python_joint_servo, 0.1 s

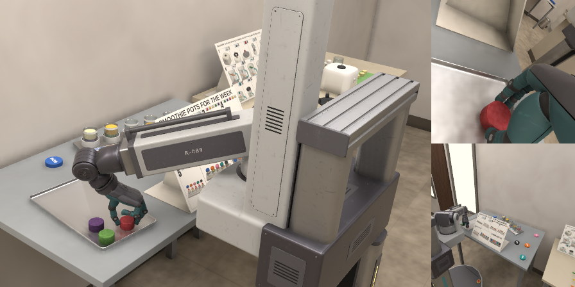R joints -37 74 8 -12 -109 160, 376 183 28, 0 0 -100, -56 -83 0, 35, tips 15 19 122, 24 69 123, 6 69 123, -8 30 74, -17 31 66. Torso joints 711. Base. Camera -549 1120 914, 51 -74 -44, -80 -59 6
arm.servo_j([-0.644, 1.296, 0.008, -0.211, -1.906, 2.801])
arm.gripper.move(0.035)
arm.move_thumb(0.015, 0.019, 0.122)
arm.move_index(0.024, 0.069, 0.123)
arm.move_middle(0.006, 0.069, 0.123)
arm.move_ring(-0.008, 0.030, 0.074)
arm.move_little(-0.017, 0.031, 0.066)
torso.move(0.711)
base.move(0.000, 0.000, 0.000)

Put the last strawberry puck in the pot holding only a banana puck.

arm.servo_j([-0.644, 1.319, 0.008, -0.213, -1.928, 2.796])
arm.gripper.move(0.020)
arm.move_thumb(0.016, 0.028, 0.120)
arm.move_index(0.023, 0.063, 0.122)
arm.move_middle(0.006, 0.064, 0.122)
arm.move_ring(-0.009, 0.029, 0.071)
arm.move_little(-0.016, 0.030, 0.062)
